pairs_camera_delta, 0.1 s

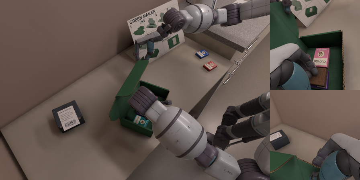R 35 -145 903, -16 93 33, -92 -26 30, 0, tips 22 47 153, 30 67 154, 6 67 155. L 53 107 866, 10 69 72, 14 70 -70, 46, tips 22 -25 153, 30 -91 154, 6 -92 154. Base. Camera 1628, 0 -59 -81

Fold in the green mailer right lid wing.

R: position x=-1 y=+0 z=+1 rotation rx=+0.0 ry=+0.2 rz=+0.2 thumb thumb_x=+1 thumb_y=+13 thumb_z=-4 index index_x=+0 index_y=-7 index_z=-3 middle middle_x=+0 middle_y=-5 middle_z=-2 | L: position x=+1 y=+7 z=+9 rotation rx=-1.1 ry=+1.2 rz=-0.7 grip=+10 thumb thumb_x=+0 thumb_y=+0 thumb_z=+0 index index_x=+0 index_y=+0 index_z=+0 middle middle_x=-1 middle_y=-19 middle_z=+5 | base forward=+0 left=+0 turn_left=+0.0
